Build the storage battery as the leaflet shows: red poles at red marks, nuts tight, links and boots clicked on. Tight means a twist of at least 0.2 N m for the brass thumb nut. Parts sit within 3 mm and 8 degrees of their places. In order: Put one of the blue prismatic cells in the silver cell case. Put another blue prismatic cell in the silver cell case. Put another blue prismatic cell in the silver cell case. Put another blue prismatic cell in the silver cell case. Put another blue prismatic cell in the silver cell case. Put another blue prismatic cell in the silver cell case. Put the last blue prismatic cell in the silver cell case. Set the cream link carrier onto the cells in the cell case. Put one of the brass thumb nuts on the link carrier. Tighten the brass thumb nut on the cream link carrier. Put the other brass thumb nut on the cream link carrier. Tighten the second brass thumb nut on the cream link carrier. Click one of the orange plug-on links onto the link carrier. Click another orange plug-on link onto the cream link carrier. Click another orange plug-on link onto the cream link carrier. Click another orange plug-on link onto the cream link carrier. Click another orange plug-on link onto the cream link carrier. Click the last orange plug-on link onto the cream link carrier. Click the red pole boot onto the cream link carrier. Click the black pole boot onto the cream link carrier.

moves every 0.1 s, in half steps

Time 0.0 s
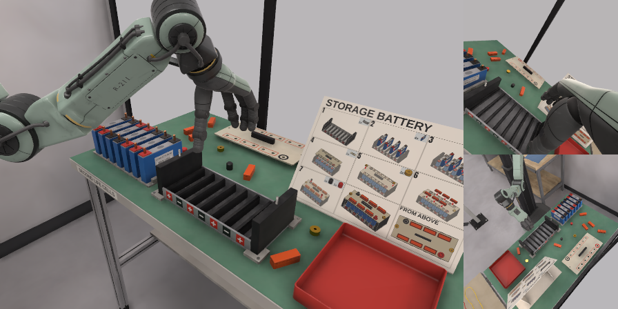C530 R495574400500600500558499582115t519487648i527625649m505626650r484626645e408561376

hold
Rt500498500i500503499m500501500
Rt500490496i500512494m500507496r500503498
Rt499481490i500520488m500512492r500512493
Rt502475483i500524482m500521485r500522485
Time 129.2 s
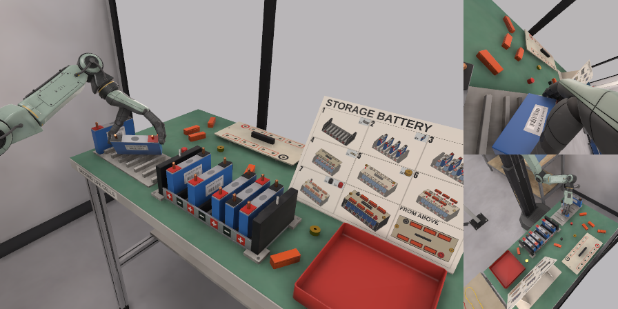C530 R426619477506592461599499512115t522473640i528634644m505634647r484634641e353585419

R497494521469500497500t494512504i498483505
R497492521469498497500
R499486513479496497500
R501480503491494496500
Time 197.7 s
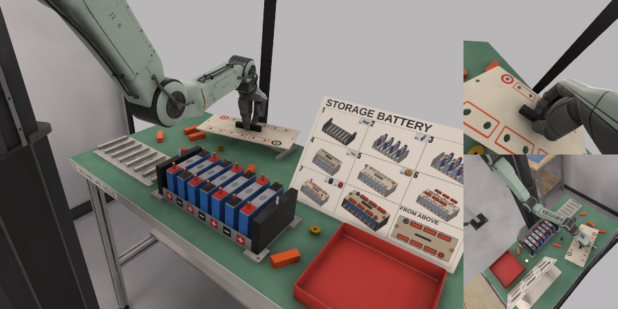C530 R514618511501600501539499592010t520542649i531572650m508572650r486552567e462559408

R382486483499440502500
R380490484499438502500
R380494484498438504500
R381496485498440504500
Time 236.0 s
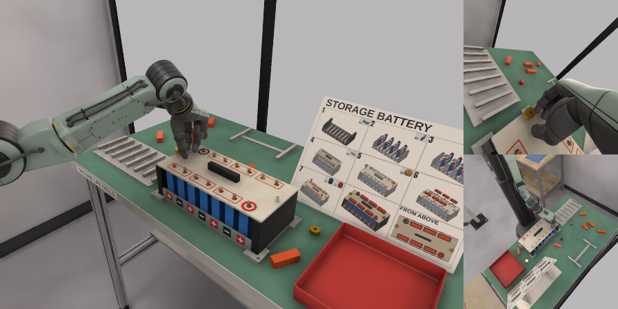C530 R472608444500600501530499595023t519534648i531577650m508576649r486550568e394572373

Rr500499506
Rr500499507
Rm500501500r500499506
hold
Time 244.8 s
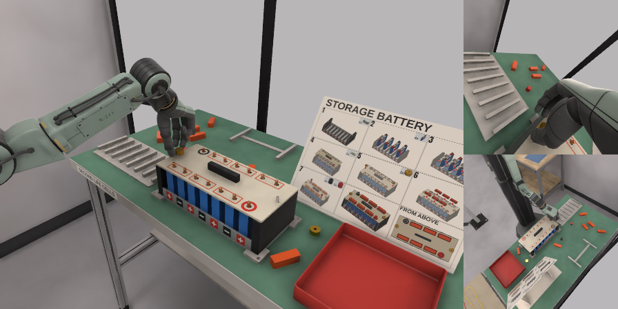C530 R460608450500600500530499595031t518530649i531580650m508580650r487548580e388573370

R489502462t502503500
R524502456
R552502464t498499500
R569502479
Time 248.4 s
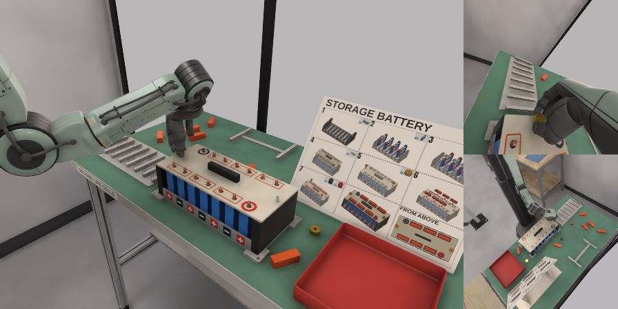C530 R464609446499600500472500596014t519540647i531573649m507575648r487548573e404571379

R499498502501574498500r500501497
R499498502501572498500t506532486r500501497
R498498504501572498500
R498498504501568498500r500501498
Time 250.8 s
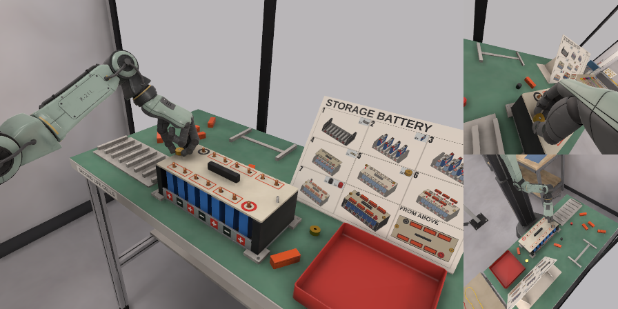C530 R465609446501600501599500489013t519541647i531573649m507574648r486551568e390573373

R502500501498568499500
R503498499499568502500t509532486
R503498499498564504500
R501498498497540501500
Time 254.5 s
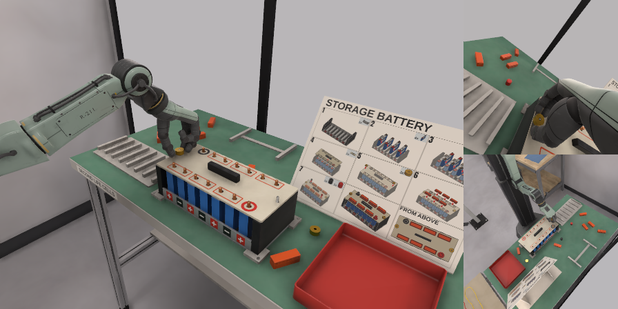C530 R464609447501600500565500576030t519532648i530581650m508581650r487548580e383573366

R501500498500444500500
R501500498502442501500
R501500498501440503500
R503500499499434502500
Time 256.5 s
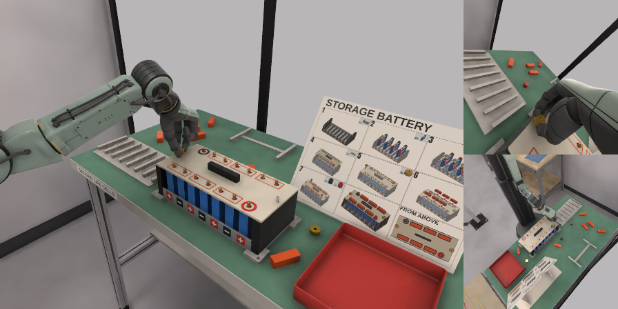C530 R464609447499600501539500592011t509541647i532567649m510575650r487549572e389573370

R503498499501528498500t519532487i496490496m497480491r500501497
Rt520530488i497491496m496481492r500501497
Rt521528490i497492497m497482493r500501497
Rt521527490m498481491r500501498
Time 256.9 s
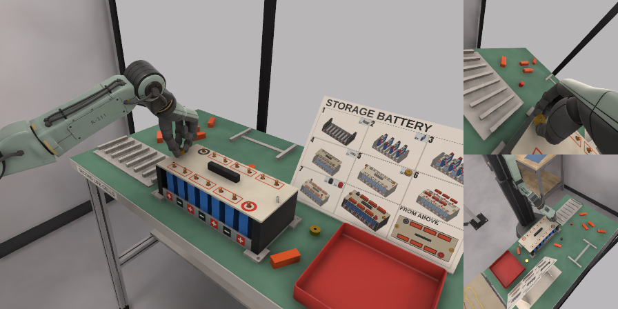C530 R464609446500600501545499589012t511541647i531568649m508575650r486550569e386573369

R504500500498512499500t520526490m499481491r500502499
R504500502498536499500t519526490
R502500501500554500500t519527490i497490496
R503500499500560500500t520528490
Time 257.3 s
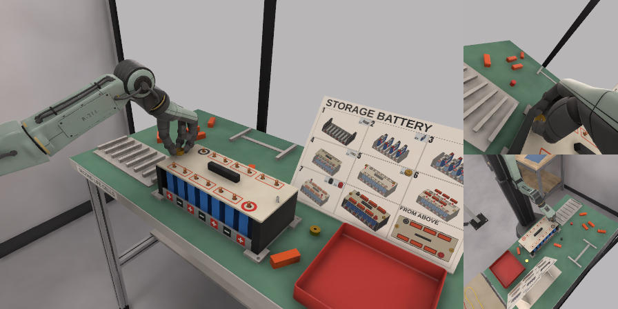C530 R464609447500600501568499574007t527545647i530566648m507576650r486552568e384573367

R505500498498556499500t510527489m500479490
R505498494498536499500t496517493i498491496m499477489
Rt491516493m499484493
Rt491509496i498489496
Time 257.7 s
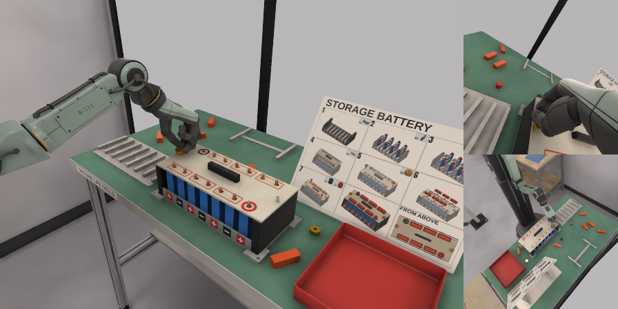C530 R465608448500600501582499557000t534560641i530568649m506569648r486552568e384573366

R494502489498500499500t490508497m501488495
Rt489506498i499488496m500488495
Rt489504499i499488496m500489496
R494502489t493501500i499489496m500490496
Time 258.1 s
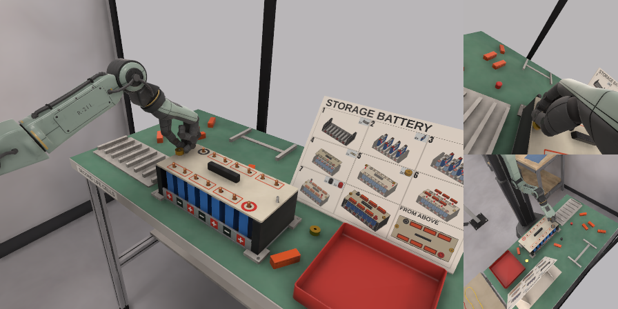C530 R465608448501600501582498557000t534560642i531570650m507569649r486552568e384573366

R494502489497502501500t492494503i499494498m501496498r500499502
R493502490497504501500t489479506i500505499m501506500r500497507
R493502490499504502500t488470507i500513500m501513501r500499508
Rt487468507i500512500m500513500r500499507
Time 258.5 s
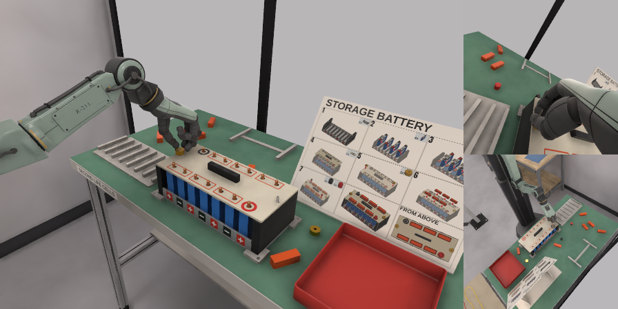C530 R465607448501600502584498555012t531547645i531579650m508579650r487550575e384572366

R496508489497502503500t485470505r500499506
R500502496t488481502m500503500
R502482501t496497500i500501500
R499466502t501505500
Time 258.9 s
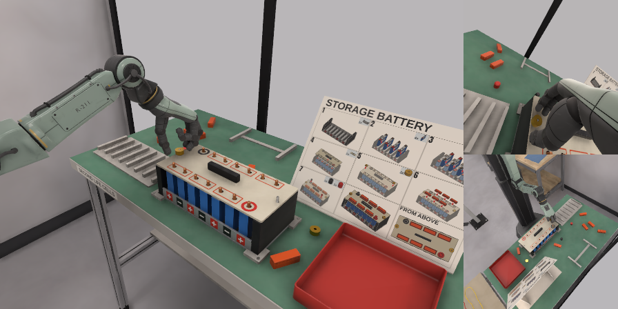C530 R465606446500600501584500554042t517522649i530583650m508584650r487549580e384573366

R497458501
R500460500
R503476499
hold
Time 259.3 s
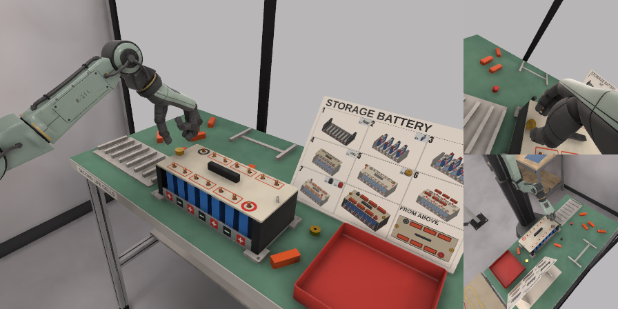C530 R465599446500600500584499554036t519528649i531584650m508584650r487549580e386573368

hold
hold
R513500491
R534500478
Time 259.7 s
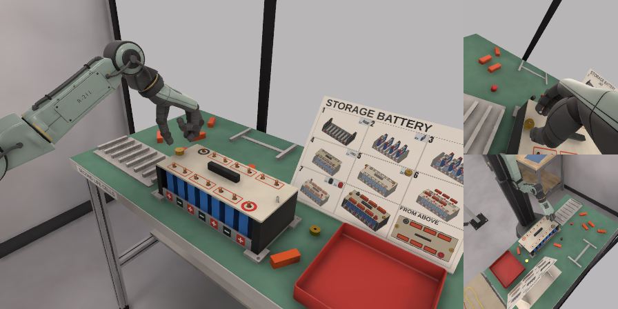C530 R466599445500600500584500554036t519528649i531584650m508584650r487549580e386573368

R563502463500498500500
R590502449
R606498441
R610498438
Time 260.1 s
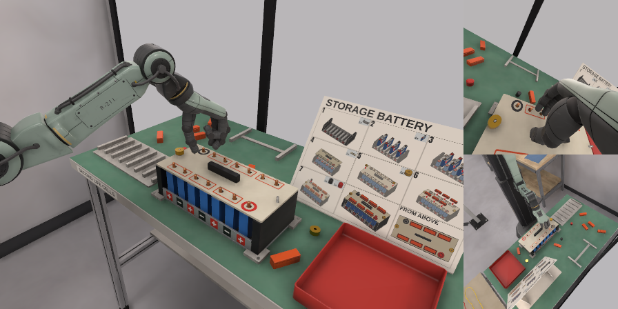C530 R487599433500600501583500555036t519528649i531584650m508584650r487549580e392573373

R608498437499498497500
R608498437i500501500
R609498435
R609500435
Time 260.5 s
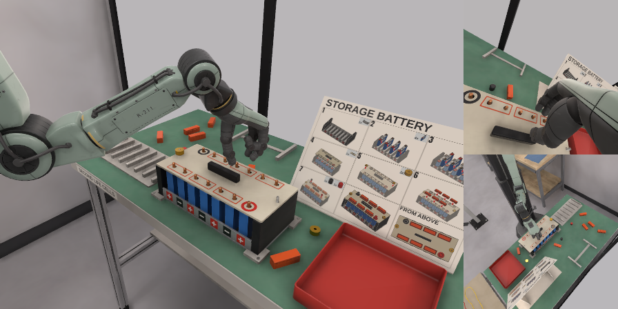C530 R511599418500600501583500556037t519528649i531584650m508584650r487549580e408571376

R608504437
R609508440498498499500t500499500m500501500
R609518440
R605528443
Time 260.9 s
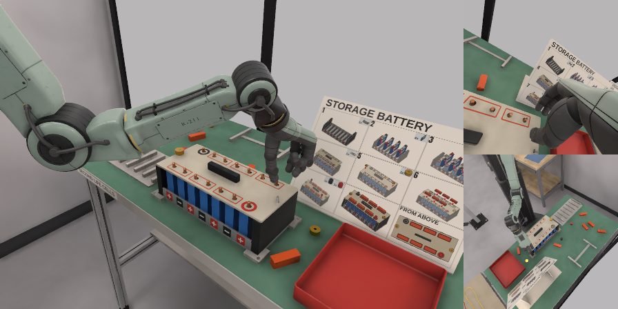C530 R536602404499600500582501557038t519527649i531584650m508585650r487549580e428564375

R591540449501500498500
R577548456
R561558467
R544570476
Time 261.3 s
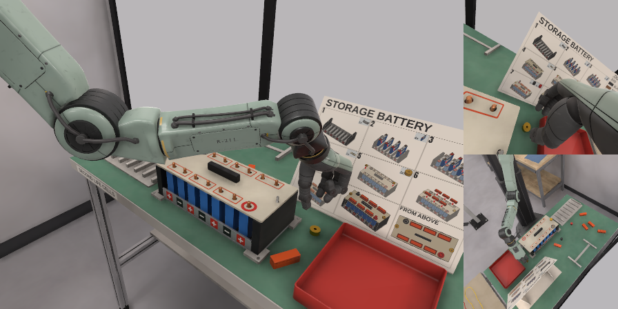C530 R552614395499600501582500557038t519527649i531585650m508585650r487549580e443557371

R532576482
R520564489
R505546498
R497526501
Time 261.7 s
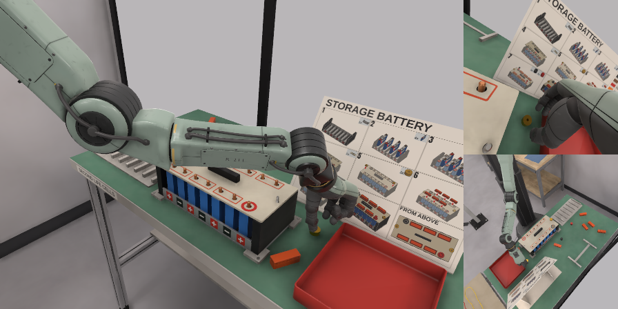C530 R556626392499600501582500557038t519527649i531585650m508585650r487549580e449552370

R497508503
R498502504499498497500
hold
hold
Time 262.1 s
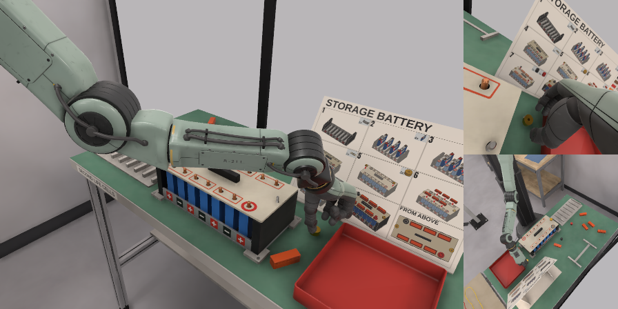C530 R556627392501600500582499558038t519527649i531585650m508585650r487549580e448553370

R494514508
R488528517t501503500i500498500m500498500
R489536515i500499500m500499500
R493536510500502500500t501510498i500496499m500496499r500500498
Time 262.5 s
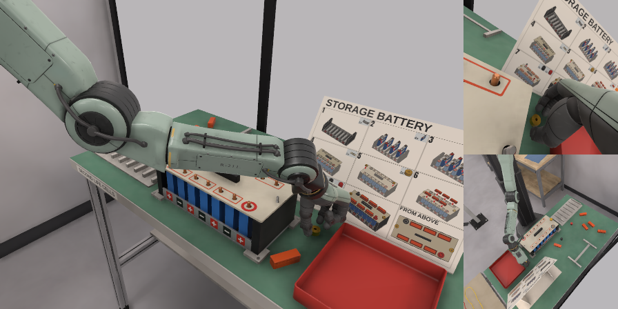C530 R554633395501600500582499558034t520530649i531583650m508584650r487549580e448553371

R498522504t500503500i500497500m500498500r500499500
R500508500500500500500t500504500i500495500m500495500
Rt500505501i500493501m500493501r500500501
Rt500509500i500490500m500490500
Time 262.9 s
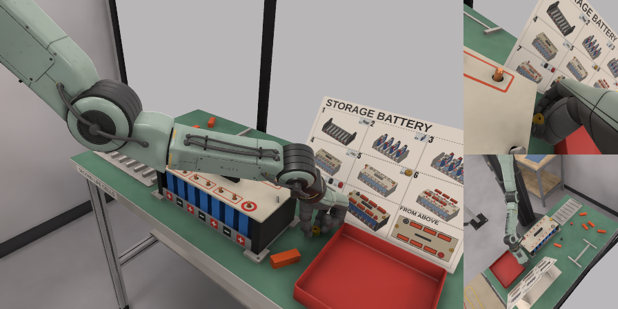C530 R554635395500600500582500557020t520537649i531576650m508577650r487548580e449553371

Rt500502500i500499500m500499500
Rt500509497i499496498m500496498r500500498
R500500500t502517494i499493497m499493496r500500496
R500494500t502522492i499490496m499490495
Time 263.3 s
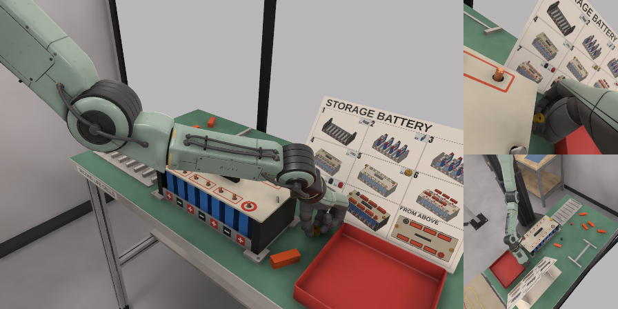C530 R554635395500600500582500557015t520540648i531575650m508575649r487548577e449553371

R498486499t502519493r500500496
R497478501t502519494i498488497m500490497r500500497
R497470501m500491497r500500497
R500464500i497487496r500501497
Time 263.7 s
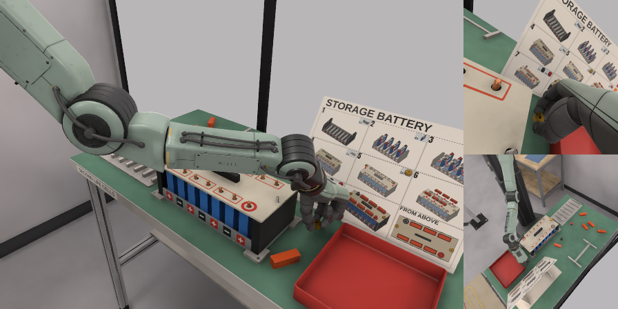C530 R553629395501600500582499557013t519542648i532575650m508572648r487548573e447554371

R501466498r500501497
R500472500
R500484500m500493498r500501497
hold
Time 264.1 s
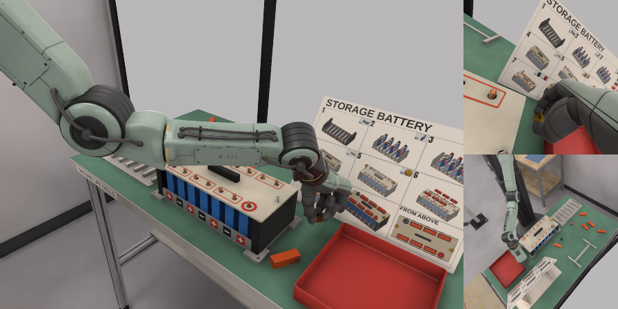C530 R553625395501600500582499557013t519541648i531574650m508573649r487550570e445555371

hold
R500482500t503519493m500492497r500502499
R497458501500498500500
R489428499500492500500
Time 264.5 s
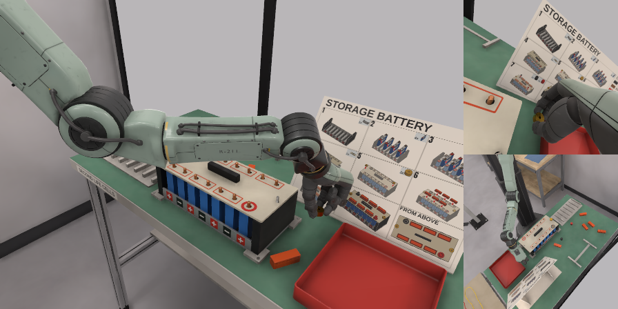C530 R553620395501600500582499558014t520541648i531574650m508573649r487552568e445555371

R477404498500484500500
R453406496499466502500
R429428492501448503500
R415464490501438503500
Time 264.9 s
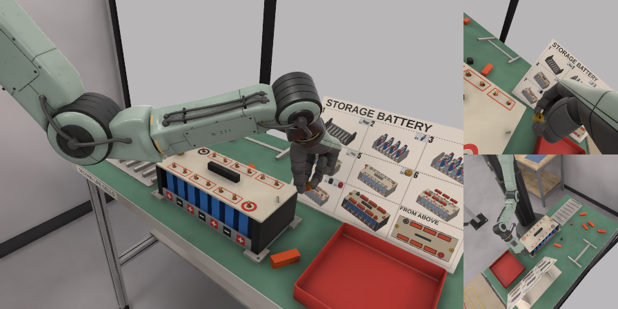C530 R541600394502600500560499580014t520541648i531574650m507573649r487552568e441558369

R413496489501438503500
R435516492501452503500
R462522496500470504500
R483516499500486504500
